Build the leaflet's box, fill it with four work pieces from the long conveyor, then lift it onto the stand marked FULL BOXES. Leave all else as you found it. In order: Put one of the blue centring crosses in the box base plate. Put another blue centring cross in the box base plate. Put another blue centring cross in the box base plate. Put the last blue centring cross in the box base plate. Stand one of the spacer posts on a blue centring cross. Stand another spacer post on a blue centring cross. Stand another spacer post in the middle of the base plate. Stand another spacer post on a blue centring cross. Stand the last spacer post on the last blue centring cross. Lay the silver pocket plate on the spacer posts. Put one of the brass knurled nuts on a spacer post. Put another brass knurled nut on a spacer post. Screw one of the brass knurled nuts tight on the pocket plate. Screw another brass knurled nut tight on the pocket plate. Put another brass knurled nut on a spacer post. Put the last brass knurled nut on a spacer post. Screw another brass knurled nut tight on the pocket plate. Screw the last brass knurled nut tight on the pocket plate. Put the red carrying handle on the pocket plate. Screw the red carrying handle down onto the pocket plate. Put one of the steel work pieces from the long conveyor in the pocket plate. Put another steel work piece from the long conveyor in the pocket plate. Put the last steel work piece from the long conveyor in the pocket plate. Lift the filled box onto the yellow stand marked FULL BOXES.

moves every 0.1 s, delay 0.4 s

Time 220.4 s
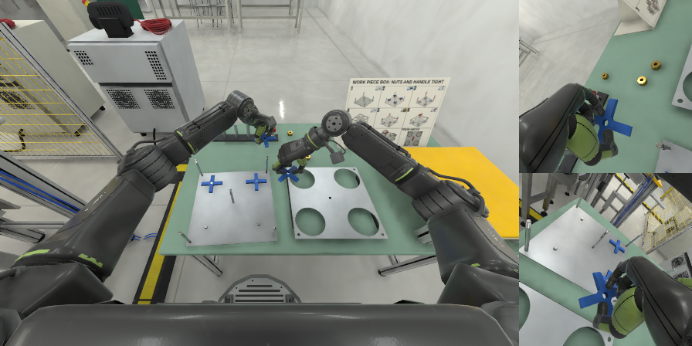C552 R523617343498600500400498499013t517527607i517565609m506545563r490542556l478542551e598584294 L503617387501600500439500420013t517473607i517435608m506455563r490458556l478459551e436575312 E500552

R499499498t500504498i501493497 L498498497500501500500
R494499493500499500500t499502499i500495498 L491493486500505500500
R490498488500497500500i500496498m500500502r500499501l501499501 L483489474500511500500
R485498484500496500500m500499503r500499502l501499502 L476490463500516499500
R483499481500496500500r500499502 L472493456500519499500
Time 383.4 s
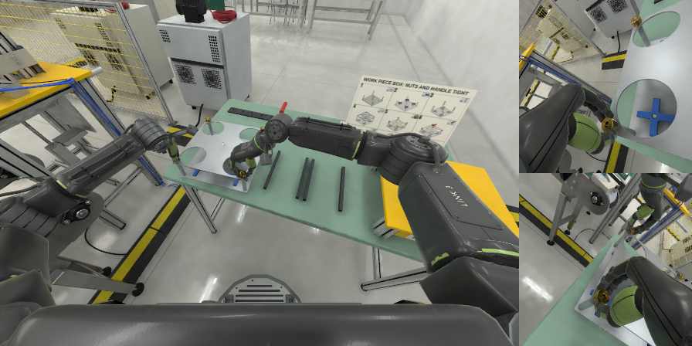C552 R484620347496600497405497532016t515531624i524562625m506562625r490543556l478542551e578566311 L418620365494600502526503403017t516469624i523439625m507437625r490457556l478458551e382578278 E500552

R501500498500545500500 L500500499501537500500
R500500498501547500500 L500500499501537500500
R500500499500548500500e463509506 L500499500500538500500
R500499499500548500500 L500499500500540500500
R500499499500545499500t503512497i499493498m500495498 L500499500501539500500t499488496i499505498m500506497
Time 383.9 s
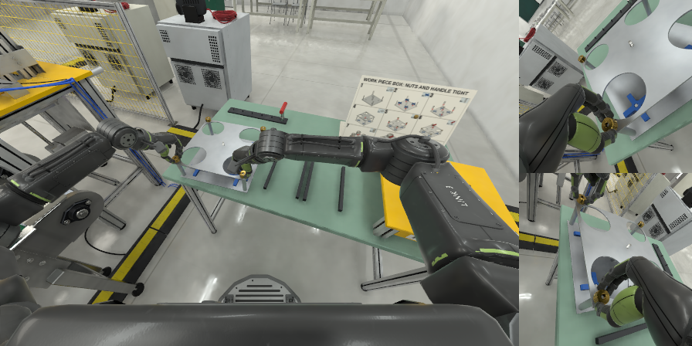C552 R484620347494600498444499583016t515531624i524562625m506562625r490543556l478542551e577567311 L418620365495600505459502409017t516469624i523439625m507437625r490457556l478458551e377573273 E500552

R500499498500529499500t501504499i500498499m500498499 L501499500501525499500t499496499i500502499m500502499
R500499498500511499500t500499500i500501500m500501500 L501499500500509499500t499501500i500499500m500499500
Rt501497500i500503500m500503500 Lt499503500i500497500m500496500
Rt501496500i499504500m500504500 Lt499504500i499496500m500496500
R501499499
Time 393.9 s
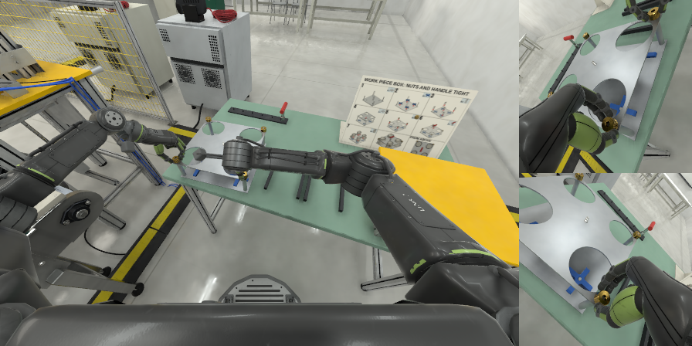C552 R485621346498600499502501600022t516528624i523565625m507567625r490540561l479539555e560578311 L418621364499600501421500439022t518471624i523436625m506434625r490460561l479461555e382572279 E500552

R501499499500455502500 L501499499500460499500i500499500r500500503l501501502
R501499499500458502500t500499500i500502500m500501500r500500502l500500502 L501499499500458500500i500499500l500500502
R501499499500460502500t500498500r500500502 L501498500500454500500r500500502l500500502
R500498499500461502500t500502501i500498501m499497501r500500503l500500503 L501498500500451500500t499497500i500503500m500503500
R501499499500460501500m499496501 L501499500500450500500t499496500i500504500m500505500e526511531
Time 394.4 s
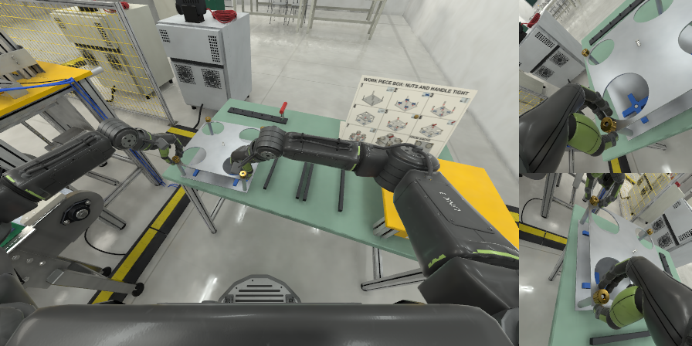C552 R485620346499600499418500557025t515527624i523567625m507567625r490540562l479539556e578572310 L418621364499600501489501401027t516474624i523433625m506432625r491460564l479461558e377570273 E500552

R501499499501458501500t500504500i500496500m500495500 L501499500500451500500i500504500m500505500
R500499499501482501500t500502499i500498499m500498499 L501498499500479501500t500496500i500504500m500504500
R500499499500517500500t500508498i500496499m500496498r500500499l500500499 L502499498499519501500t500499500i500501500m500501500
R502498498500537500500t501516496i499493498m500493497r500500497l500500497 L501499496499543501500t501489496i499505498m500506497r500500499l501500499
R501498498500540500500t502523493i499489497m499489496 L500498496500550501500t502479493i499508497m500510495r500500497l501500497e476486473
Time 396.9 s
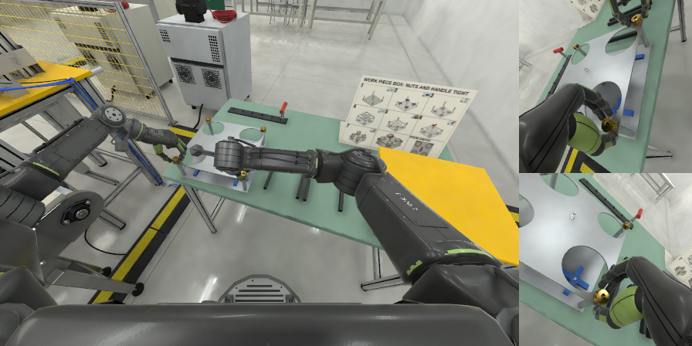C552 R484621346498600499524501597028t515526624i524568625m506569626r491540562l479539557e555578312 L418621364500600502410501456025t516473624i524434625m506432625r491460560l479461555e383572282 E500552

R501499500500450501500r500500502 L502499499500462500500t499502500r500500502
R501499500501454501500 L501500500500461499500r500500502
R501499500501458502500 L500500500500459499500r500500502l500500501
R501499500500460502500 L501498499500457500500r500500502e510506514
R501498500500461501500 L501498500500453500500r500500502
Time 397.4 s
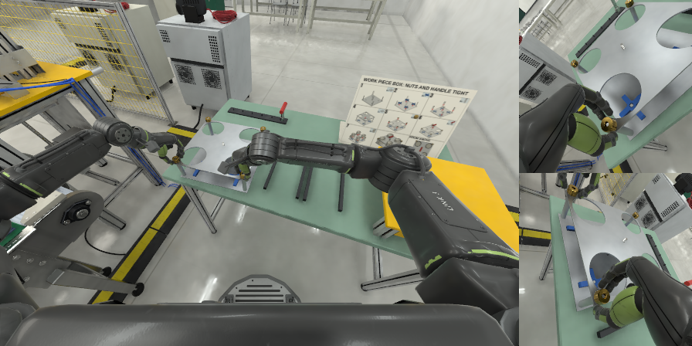C552 R484621346500600498439502579028t515526624i524569625m507569626r490540565l479539559e574573311 L418620365498600501461501408027t515474624i524433625m506431625r490460562l479461557e376569274 E500552

R501498500500460501500t500505500i500495500m500494500 L501498500501450501500t500496501i500504501m500505500
R501499499500458501500 L501499500500450501500
R500498499500470502500t500505500i500495500m500494500 L501498500500465500500t500496500i500505500m500505500e521506524
R500499498500503501500t500502499i500499500m500498499 L501499498499503500500m500501499
R501499498500531499500t501511496i499496498m499496497r500501498l500500498 L501499497499536501500t500493498i499504498m500504498r500499499
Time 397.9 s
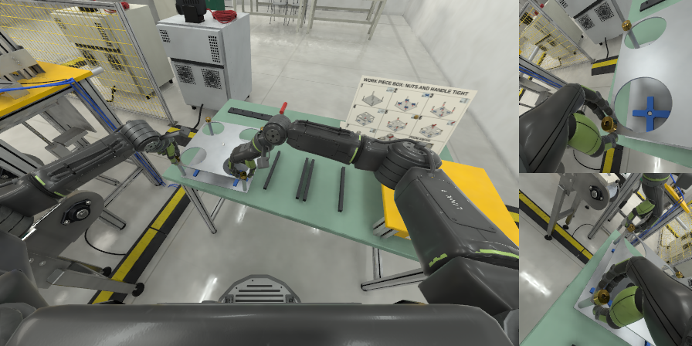C552 R485621347500600499401500514028t515526624i524569625m507569626r490540566l479539560e576571311 L418621365500600501541501409028t515475624i524432625m506432625r490460565l478461559e380572278 E500552

R502498498501540499500t502518494i499493497m499493496r500500497l501500497e522488497 L500498496500549501500t501488497i499506498m500506498r500500497l501500497
R501498498501540500500r500500497e516496496 L500498497500550500500t501483494i499508497m500508497
R500498499500540500500t503519494i499491498m500490496r500500497l501501497e507506496 L500498498500548500500t500483494i498510497m500509496r500500497
R500498499500542500500t503520493i498491497m500489495r500500497 L500498499500546500500i498511497m500510496r500500497l501499498
R500497499500544500500t503521493i498490497m499488495r500500497l500500498 L500497499500542500500t499485495r500500497l501499498e495489496
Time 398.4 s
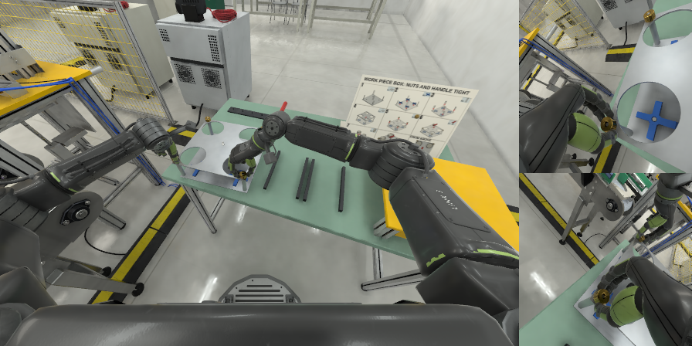C552 R485621346499600499402500518018t515531624i524563625m506564625r490540564l479539558e576570311 L418621364499600501536501407017t516469624i524437625m506436625r490460564l479461558e380572279 E500552

R500497499500547500500t503520493m499489496r500500497l500500498 L500497499500539499500i499510497r500500497l500500498
R501497500500549500500t503519493i499491497l500500498 L500497499500538499500t500486495i499509497r500500497l500500498
R500497500501551500500t502515495i499493498m500492497 L500497499501538500500t500489497i499507498m499507498
R500497500500551499500t500506499i500497500m500497499r500500501l500500501 L500498499501540500500t500496499i499502499m500503499r500500501l501500500
R500497499500548499500t500499500i500501500m500501500e455505503 L500497499500541500500t500501500i500499500m500499500l500500501
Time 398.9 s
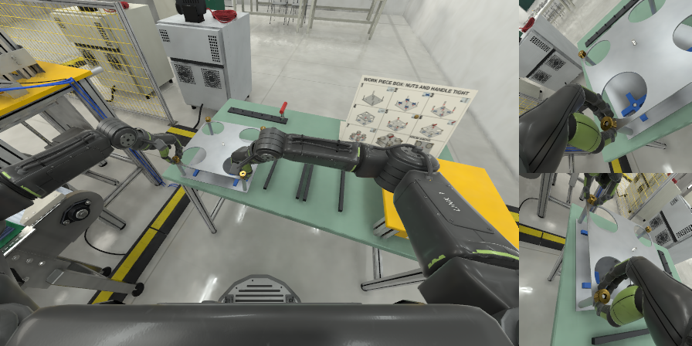C552 R485621346499600498436501577016t515532624i523563625m506563625r490540560l479539555e577573310 L418621364498600500463500407016t516468624i524438625m507436625r491460560l479460555e376567273 E500552

R501497499500516499500t500498500i500504500m500503500 L501497499500515499500t500503500i500497500m500497500
R501498499500475499500t501497500i500504500m500504500 L501498499500478499500t500504500i500496500m500496500l500500501
R503499499500454500500 L502498498500461500500
R504499498500449500500e540490496 L503498498500461500500
R503500499500449500500e533488496 L503498499500462500500i500498500
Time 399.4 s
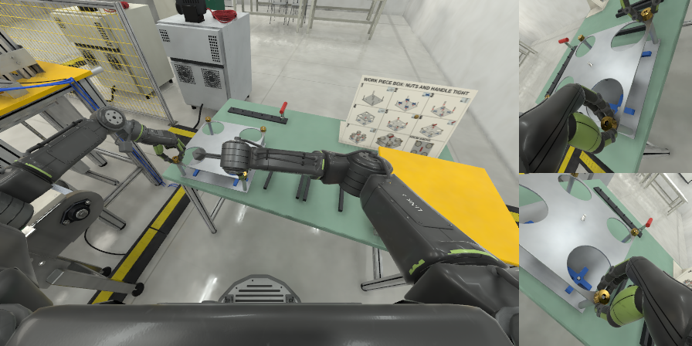C552 R484621346498600499517501599019t514530624i524563625m506565626r490540560l479540554e558578311 L418621364499600501412499452019t517470624i524437625m507435625r491460560l479460554e381569281 E500552

R501500500500451501500t500499500i500501500r500500502l500500502 L502499500501463500500t499501500r500500502l500500502
R500500500500454501500 L501500500501461500500l501501502
R500499500500458501500t500499500i500501500r500500502l500500503 L501499500500459499500t499502500r500500502l501501503
R501499499500460501500t500499500i500501500r500500502 L501498500500456499500r500500502l500501502
R502498499500461502500m500501500r500500502 L501498500500452500500l500500502
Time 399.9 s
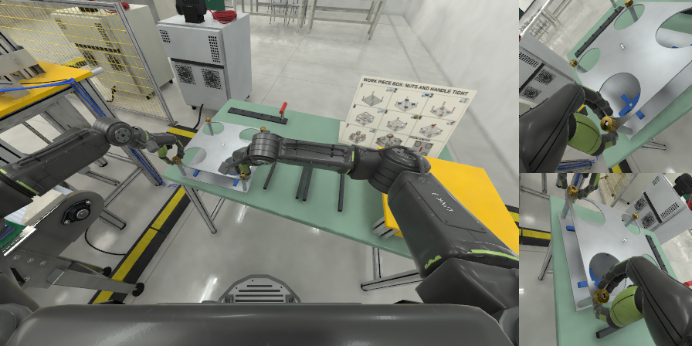C552 R485621346500600499432501573026t515527624i524567625m506568625r490540560l478540555e576573310 L418621364498600501467500405027t516473624i524432625m507431625r491460560l479460555e376567274 E500552

R501498499499461502500t500504500i500496500m500495500r500500503l501499502 L502498500500451501500t499497501i500505500m500505500r499499503l500500502
R501499499499458501500 L502498500500450501500e527510532
R500499499500470501500t500504500i500496500m500495500 L501498500500465501500t500496500i499505500m500506500
R500499499501504500500m500499499 L501498499500504501500t500498499i499501499m500502499r500500501
R501499498501532499500t501507498i499497499m500497498l500501499 L501499497499537500500t501493498i499503499m499504498r500500499l500500499
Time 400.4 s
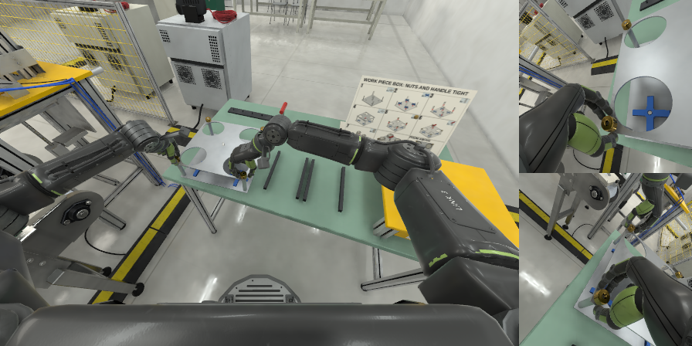C552 R485621347499600499401499514027t515526624i524568625m506568625r490540564l478540558e576571310 L418621365500600501540501408028t515474624i524431625m507431625r491460564l479461558e380570279 E500552

R501498497500541500500t501514496i499494498m500494497r500500497l500500498 L500498495499550500500t501487496i499505498m499506497r500500497l500500497
R501498497500540500500t503519494i498491497m500490496l501500497e514500496 L500498497500550500500t501480493i499509497m499509496l501500497e480487475
R500498499500539500500t504519494i499491497m500489496r500500497l501500497 L500498498500547500500t500480493i499512496m500512495r500500497
R500498499500540500500r500500497e499508498 L500498498500544500500r500500497l501499497
R500498498501543500500m499491496r500500497l500500498 L500498499501541500500t499481493
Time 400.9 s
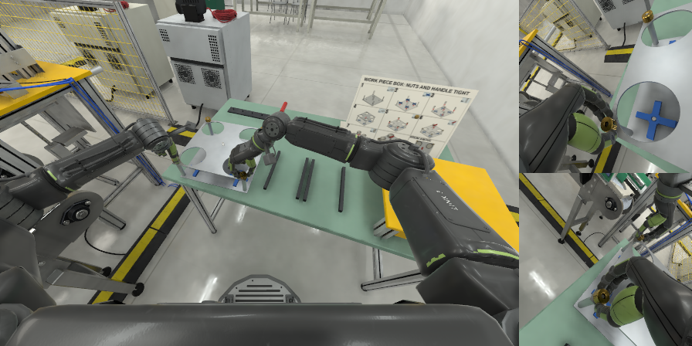C552 R485621346499600499402500520018t514531624i524564625m506563625r490540565l479539559e576571310 L418621364499600500534501406018t517468624i523436625m506436625r490460564l479461558e380570279 E500552

R500497498501546500500t503517494r500500497l500500498 L500498499501538499500t499482494r500500497l500500498
R500497499500548500500t503516495i498492498m499492497r500500497l500500498 L500498499500537499500i498509497m499511496r500499497l500500498
R499497499500550499500t503513496i499494498m500494497e463504507 L500498499500538500500t500486496i498507498m499509497r500500498
R499497499500552499500t501505499i500498499m500498499r500500501l501500500e456500507 L500498499500541500500t500495498i499503499m500503499r500500501l500499500
R499497499501550499500t500499500i500501500m500501500l500500501 L500498500500543500500t500501500i501499500m501499500l500500501
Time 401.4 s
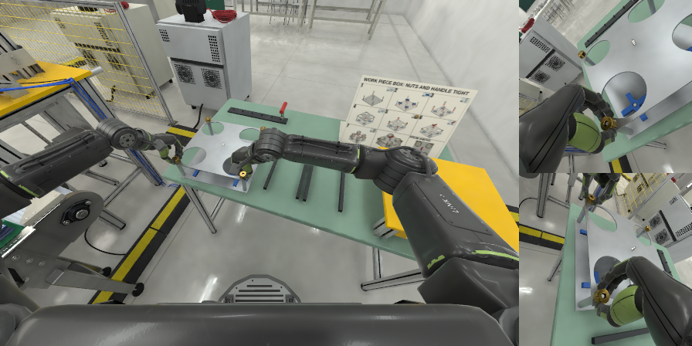C552 R485621346499600499437500578016t514531624i524563625m506562625r491540560l479539555e576574309 L418621364498600501463500407016t516467623i524438624m506436625r490460560l479460554e376566273 E500552

R500497499501534499500t500498500i500503500m500503500 L501498500500530499500t500503500i501497500m501497500
R500497499500514499500t501498500i500504500m500503500l500500501 L502498499500512499500t500503500i500497500m500497500
Ri500502500m500502500 Li500498500
Lt499502500r500500501l501500501
Rt500498500i500501500m500502500r500500502l500500502 Lt499502500i500499500m500499500r500500502l501500503
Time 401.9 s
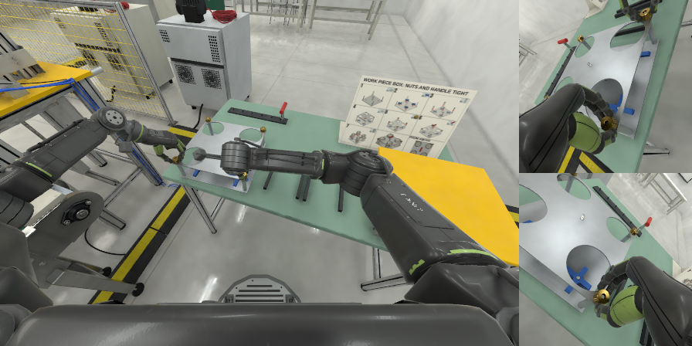C552 R484622346498600499521501598020t514529624i524564625m506564625r491540560l479539554e558578311 L417621364499600501411499455019t516469624i524436625m506435625r490460560l479460554e381569281 E500552

Rt500498500l500500503 Lt499503501i500498501r500501503l500501504
Rl500500503 Lr500500502
Rm500501500r499500502 Lr500500502
Rt501499500l500500502 L501499499r500500502l500500502
Rr500500502 Lr500500502
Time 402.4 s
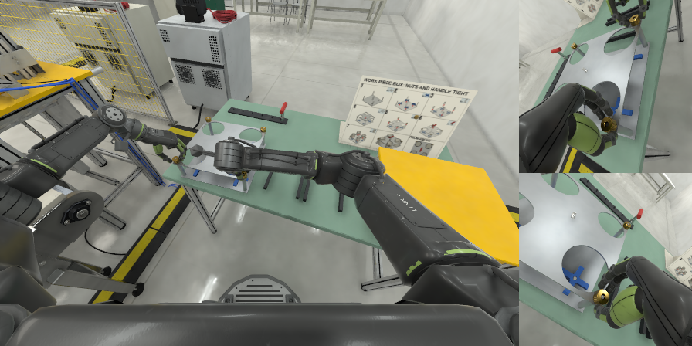C552 R484621346499600499527502596025t514527624i524567625m506567625r491540561l479539556e555579311 L418621364499600501409500459025t516473624i524433625m506432625r490460561l479460556e383569283 E500552

Rr500500502 Li499500500r500500502
Ri500501500
R501499499500493500500r500501502 L501498499500493500500
R501499499500473500500e525492502 L501498499500475500500
R502499499501455500500 L501499499500461500500
R503499499501449501500 L502498498501459500500
R503499499500450501500 L503497498501462499500
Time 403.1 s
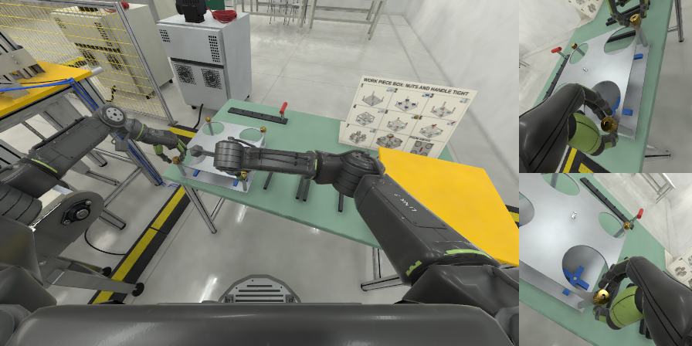C552 R484621346499600499525502597028t515525624i524568625m506568625r490540565l478539559e555579311 L418621364499600501409500458028t515475625i523432626m506432625r490460566l478461559e383569283 E500552

R502499499500450501500e530488496 L502498499501463499500
R501499500500452501500 L501499500500462499500
R501498500500456501500 L501499500500460499500
R501499499500458502500e505490501 L501499499500458500500
R501499500500460502500 L501498500500454500500
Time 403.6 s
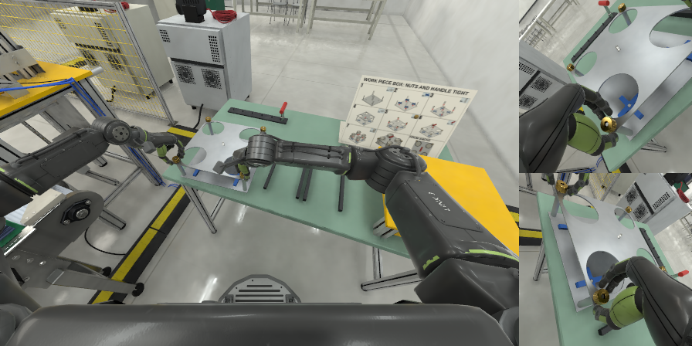C552 R485621346500600499439501579028t515525624i524569625m506568625r490540566l478539559e575573311 L418621364499600501461501408028t515475625i523432626m506432625r490460566l478461559e375566274 E500552

R501498500500461501500t500504500i500497500m500496500 L501498500500451500500t500494500i500506500m500505500e519508526
R500498499500460501500 L501498500500449500500
R500498499500462501500t500504500m500496500 L501498500500453501500t500494500i500506500m500505500
R500499499500489501500t500503500i500497500m500496500 L501499499500487501500t500497499i500502499m500502499
R501499499500522500500t500503500 L500499498499526501500t501491497i500504498m500505497r500499498l501499498
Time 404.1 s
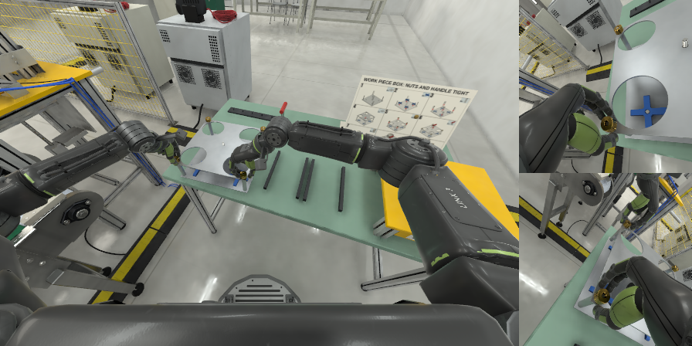C552 R485621347499600500402499521028t515525624i524569625m506568625r490540566l478539559e577569311 L418621365501600501532501405028t515475625i523432626m506432625r490460566l478461559e378568277 E500552

R502499498500538499500t500499500i500497500 L500499496499545501500t501487496i499505498m500506497r500500497e477487475
R501498497500539500500t501507498i499498499m500497498r500500499e517496496 L500498497500550501500l501500497
R501499498500539500500t502517495i498494498m500492496r500500497l501500498e509513494 L499498498500548501500t499487496i499506498m499507498r500500497l500500498
R501499500501540500500t503523492i498492498m500488495 L499498498500545500500i499507498r500500497l500500498
R501498500501543500500t502520493i499492498m499487495r500500497l501501497e493514498 L499498499500541500500t498488496r500500497l500500498
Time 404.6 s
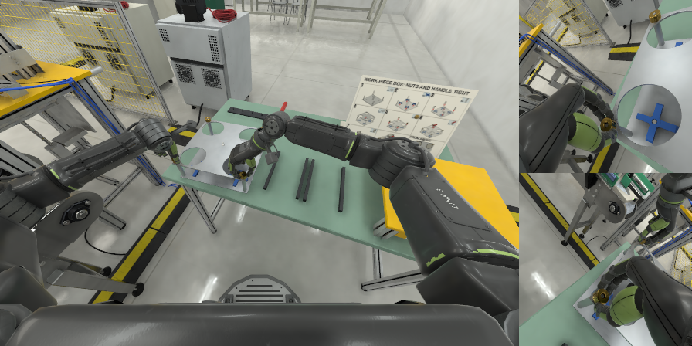C552 R485621346499600499400499507019t515530624i524565625m506563625r490540566l478539559e573570311 L418621364500600502549502413017t517469624i524439625m506436625r490460565l479461558e383571283 E500552

R501498500500547500500t502520493r500500497 L499498500500539500500t498489496m500507497r500500497l501499498
R500498501500549501500t501519493r500500497l500500498 L499498500500538500500
R500498501500550500500t501518494m500488495r500500497l500500498e467505506 L499498500501538500500t497490497i499506498m500506498r500499497l500499498
R501498500500551500500t500510497i499497499m500494498r500500499l500500499e460501507 L499498500501539500500t499495498i500503499m500503499r500500499l500500499
R501498500500552499500t500501500i500501500m500501500r500500502l500500501 L499498501500543500500t500499500i500499500m500500501r500500501l500501501
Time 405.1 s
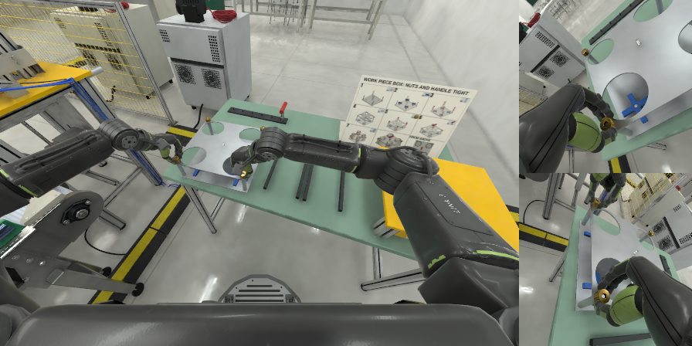C552 R485621346499600499432500574016t516532624i524563625m506564625r490540563l479540557e577574309 L418621364499600501468501405015t517467624i523439625m506436625r491460560l479460555e375565274 E500552

R501498500500530499500t500498500i500503500m500503500r500500502 Lt500502500i500498500m500498500
R501498500500489499500t500497500i500505500m500504500 L501498500500491499500t499504500i500496500m500496500
R502499499501460500500i500503500m500503500e535490500 L501497499500466500500m500496500
R503499498501450500500i500501500 L503497498501461500500m500498500
R503499498500449500500 L503497498501463499500
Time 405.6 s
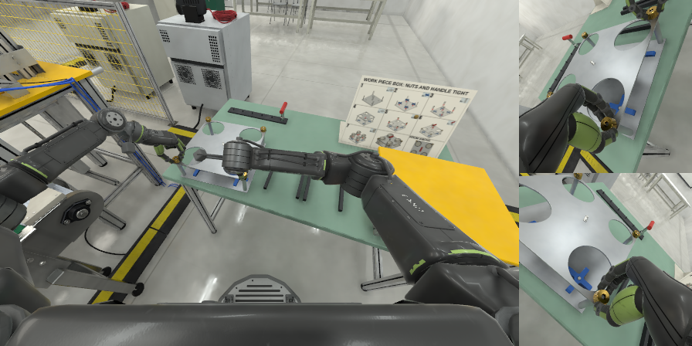C552 R484621346498600499516501599019t516530624i524564625m506564626r491540561l479540555e559579311 L418621365499600501414500449018t519469624i524438625m506436625r491460559l479460554e380567280 E500552

R501499499500450501500t499500500m500501500r500500501l500500501 L502499499500464499500t499501500i500499500r500500502l500500501
R500499499500453501500t499499500i500501501r500500502l500500502 L501500500499463499500t499502500i500498500r499500503l500500503
R500500499500456501500t499498500 L501499500500461499500t498502500r499500504e503509502
R501499499500459501500i500501500r500500502l500500502 L501499499501458500500r500499503l500500503
R501498499500460502500r500500502 L501499500500454500500r500500502
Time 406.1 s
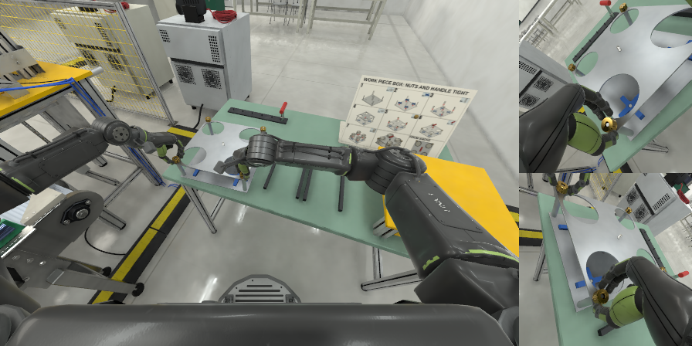C552 R485621346500600499446500584025t516527624i524567625m506568626r491540562l479540556e572575311 L418620365499600502456501410025t517472624i524434625m506432625r491460560l479460554e376565274 E500552

R501498499500460502500t500505500i500495500m501494500l500499502 L501498500500451500500t499497500i500504500m500505500r500500503l500501502
R501499500500459501500t500505500i500496500 L501498500500449500500
R500498499500461501500i500496500m500494500 L501499500500453500500i500504500m500505500
R500499498500489501500t500501500i500499500m500498499 L501499499500487500500t500497501i500504501m501500500
R501499498500522500500t500508498i499495499m500496498r499500499l501501498 L501499497499526501500e486492486
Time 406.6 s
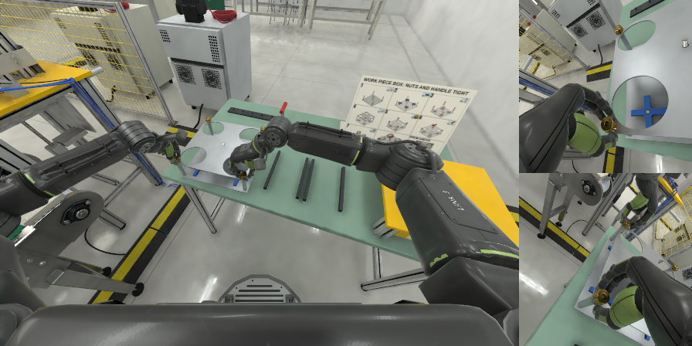C552 R485621347499600499402499522027t515526624i524568625m506568626r491540565l478540559e577571310 L418621365500600502531502405027t515474624i524432625m506432625r490460564l478461558e378569277 E500552

R502499498501538499500t501517495i499493498m500494497r500500497 L500499496499546501500t501493498i499502499m500505498r500500499
R501498498501540500500t502518494i499491497m499492496r500500497l501501497e516497496 L500498497500550501500t502484494i499506497m499510496r500500497l501499498
R501498499500540501500i499490497m499491496r500500497e509504496 L500499498500548501500t501485494i499508496l501499497
R500498499500540501500t504515496m499491497r500500497l500500498 L500498499500545500500t499486496i499510497m500511497r500500497
R500498499500543500500r500500497l500500498 L500497499500542500500t499486496m500511497r500500497l501500498
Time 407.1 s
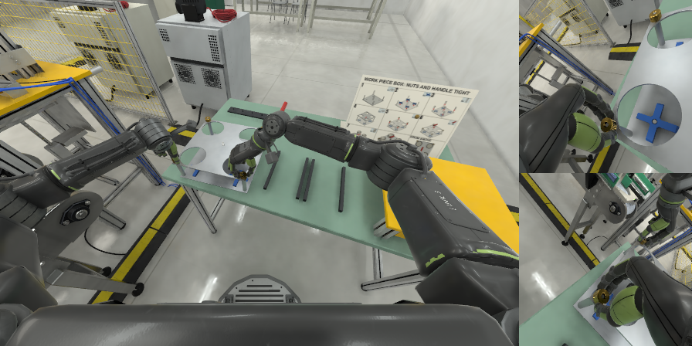C552 R485621346499600499400499507018t514531624i524564625m507563625r490540565l479539559e573572310 L418620364500600502549502413019t515471625i524438626m507435626r490460566l478461559e383571283 E500552

R500497499500546500500i498491498r500500497l500500498 L500497499501539500500t499484495m500511496r500500497l501500498
R500497499501549500500t503514496i498492498m500494498r500500497l500501498 L500498499501538500500t499484495r500500497l500500498
R500497499501550500500t502512496i498493498m500495498l500501498e466507506 L500498499500537500500t499486496i498507498m499509496r500500497l500500498
R500497499500550500500t501506498i500496499m500497499r500500499l500500499e459502507 L500498499500539500500t499493498i499503499m499505498r500500499l500500499
R499497500500552499500t500501500i501500500m500499500r500500501l500499501 L499498500500544500500t500499500i501500500m500500501r500500502l500500501
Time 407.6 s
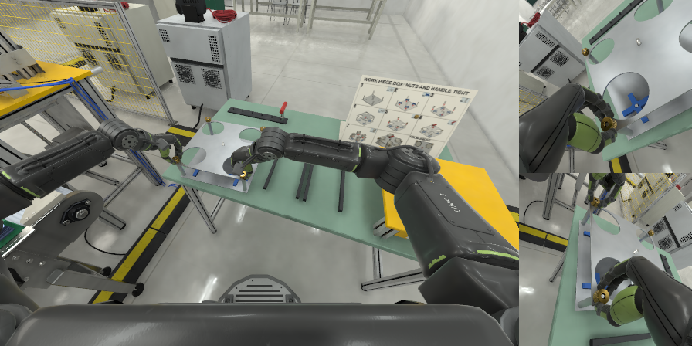C552 R485621346499600498432500574016t515531624i524563625m506562625r490540560l479540555e577573309 L418621364499600501468501405016t516469624i524439625m507437626r490460562l479461556e376567273 E500552

R500497499500541499500t500499500i500502500m500502500 L500497500500536499500t500502500i501498500m501498500r500500502
R500497499500520499500t501497500i500505500m500504500 L501497500500518499500t499504500i500497500m501496500
Rt501496500i500506500m500506499r500500502l501500502 Lt499504500i499496500
Rt501496500i500504500l501499502 L502498499500501500500m500497500
R501499498500500500500t501498500r500500502l501499503 Li500498500m500498500r500500502l501500501
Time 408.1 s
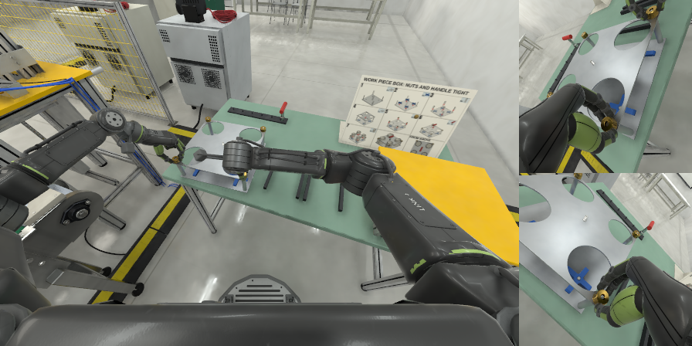C552 R485621346498600499523501597020t514528625i524564626m506563626r490540559l478540554e556578311 L418621364499600502411500455019t517470624i525437625m507436626r490460561l479460555e382569282 E500552

Rr500500502 Lt499501500i500499500m499499500l500500502
Rr500500502l500500502 Li500499500r500500502l500500503
R501500499500489500500r500500502 L501499499500490500500r500500502l500500502
R501500500500469500500t500501500r500500502l500500502e529492501 L501499499500472500500r500500502l500500502
R503499500500455500500r500500502 L501499498500461500500
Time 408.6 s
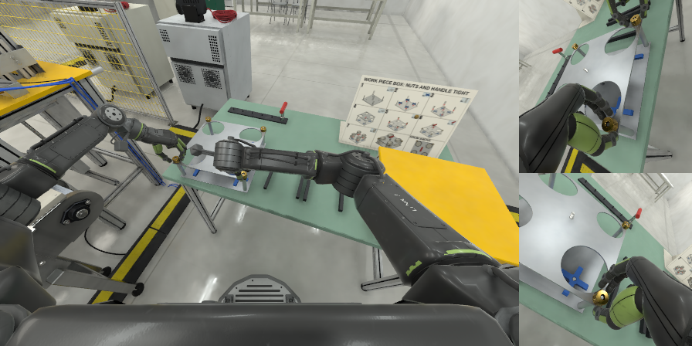C552 R485621346498600499528501596029t515525624i524569626m506569625r491540562l479539557e554579311 L418621365500600502409500459027t516474624i524433625m507432626r490460562l479461556e383569283 E500552

R503498498500451501500 L502497498500460500500m500500499r500500502
R502499498500450501500r499500501e537490496 L503498498500462499500
R501500500501450501500 L502499499500463499500
R501500500500452501500r500500501 L501500499500462499500
R501498500500456501500 L501498500500460500500e503500505
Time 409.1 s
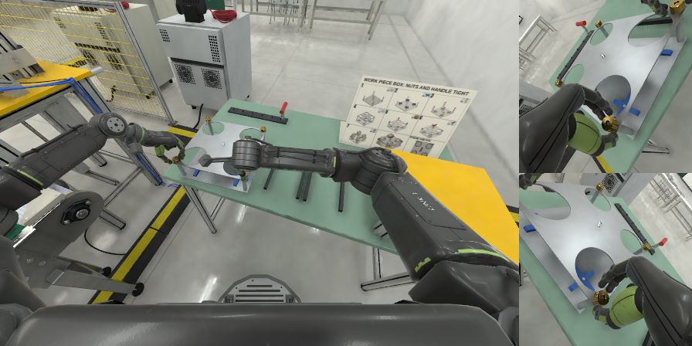C552 R485621346499600499480501598029t516525624i524569626m506569625r491540565l479539559e565576312 L418621364499600501433500426028t515474624i524432625m506432626r490460565l478461559e378568277 E500552

R501498499500459502500e503488502 L501499500500457500500
R501499499500460502500 L502498500501453500500
R501499500500460501500t499505500i500494500m500496500 L502499500500450500500t500496500i500505500m500504500
R500498499500459501500 L501498500500449500500
R500499499500464501500t500505500i500494500m500496500 L500499500500456500500t500496500i500506500m500504500e526509529
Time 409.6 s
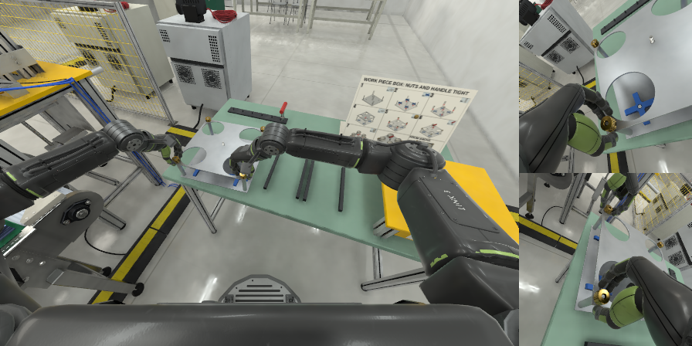C552 R485621346500600499412500548029t516525624i524569626m506569625r490540566l479539560e578571310 L418621364499600501499501400028t515474624i524432625m506432625r490460566l478461559e376566274 E500552

R501499499500493501500t500503500i500499500m500496501 L500499499500491501500t500496500
R501499499500524500500t500504499i499497499m500499500 L501499498499529501500t500495499i499503499m500502499r500500499
R501499498501538499500t501513496i498493498m500496498r500501498l500501498 L501499496499547501500t501486496i499506498m500506498r500500497l501500498
R501499497500539500500t502516495i498490497m500494497r500500497l501500497e515497496 L500499496500550500500t501482494i498508497m500508497e478487474
R500498498500539501500t503513495m500495497l501500497e508513494 L499499498500548500500t500485495r500500497l501500497
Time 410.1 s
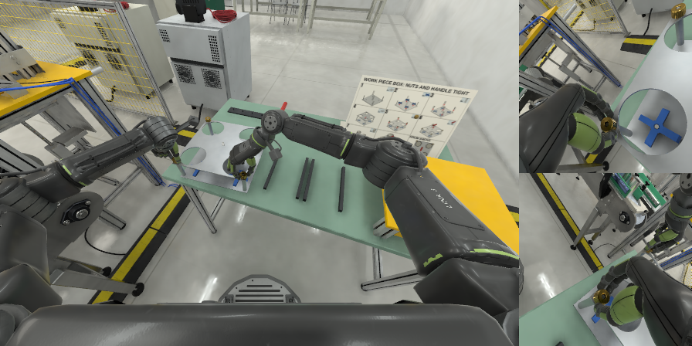C552 R484621346498600499401498484020t515529625i524564626m506565625r490540566l479539560e571571311 L418621365500600502571502430020t515471624i524438626m506435625r490460566l478461559e386572286 E500552

R500498499500540500500t504513496i499490497m500494498r500500497l501500497 L499498498500544500500i499510497m499510497r500500497
R500498499500542500500r500500497e491513499 L499498499501541500500t499487496l500500498
R500497499500545500500t504514496r500500497l500500498 L499498499501538500500i499509497m500509497r500500497l500500498
R500497499500547500500r500500497l500500498 L499498499501537500500t498488496i498507498m500507497l500500498
R500497499500549500500e466506506 L499498500500537500500t498489496r500500497l500499498
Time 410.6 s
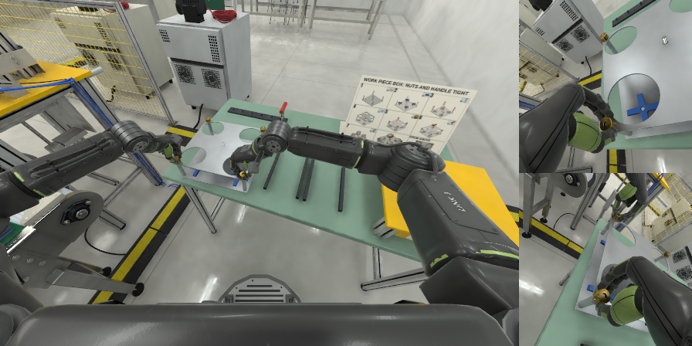C552 R485621346498600499413499550016t513532624i524563626m506563624r491540563l479539557e578572310 L418621364499600501497501400015t517467624i523439625m506436625r491460563l479461556e377567276 E500552

R500497499500550500500t502507498i499496499m500498499r500500499 L499498500500539500500t499494498i500503499m500503499r500500499l500500499
R500497500500552499500t500501500i500501500m500501500r500500502l500500501e453504504 L499498500500544500500t500499500i501500500m500500501r500500501l500500501
Rt500498500i500502500m500503500r500500502 L500498500501526500500t500502500i501498500m500498500
R500498499500490499500t500497500i500505500m500504500 L501498500501491499500t500504500i500496500m500496500
R502499499500461499500t502497500m500504500 L501498499500467500500t499504500i500496500m500495500r500500501
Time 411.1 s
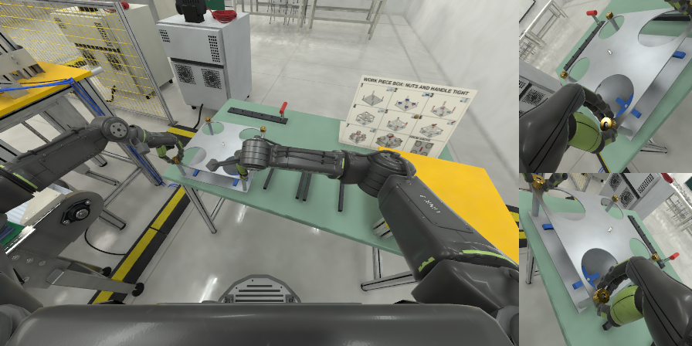C552 R485622346498600499481500598016t514531624i524563626m506562625r491540559l479539554e569578310 L418621364499600501433500426016t517468624i523439625m506437625r491460559l479460553e376566276 E500552

R503499498500451500500e540489498 L502498498500461500500t499502500m500497500
R503499498500450500500i500502500m500501500 L503498499501462499500
R502500499500451500500i500501500r500500502l500500502 L502498499501463499500t499501500i500498500r500500502l500500502
R501500500500453500500t501499500m500501500r499501503l500499502 L501499499500463499500t499502500i499498500l500501504
R501499500500456501500r499501503l501499502 L501499500499461499500t498502500r500500502e504509504
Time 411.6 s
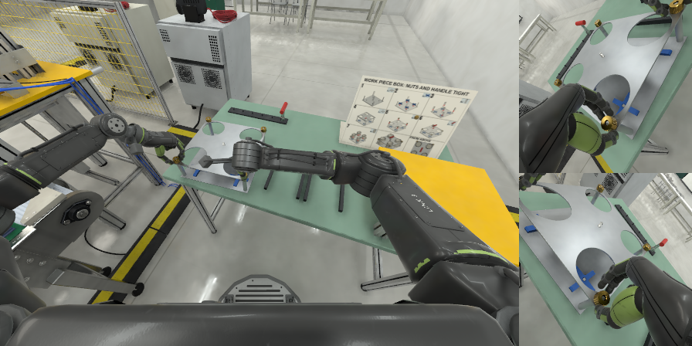C552 R485622346499600500480500598026t513527624i524568626m506567625r491540561l479539555e565578311 L418621364499600501433500426025t517473624i524434625m506432625r491461561l479460554e378567277 E500552

R501498500500459501500r500500502l500500502 L501499500500458500500r499500502
R502499500499461501500r500500502 L502499500500454500500i500499500l500500501
R501498499499461501500t500505500i499494500m500496500r500500502l500501502 L501498500500451500500t500496500i500505500m500505500r500499503l500500501
R501499499500459501500 L501499500500449500500r500499502
R500499499500461502500i500494499m500496500 L501499500500453500500i500505500m500505500
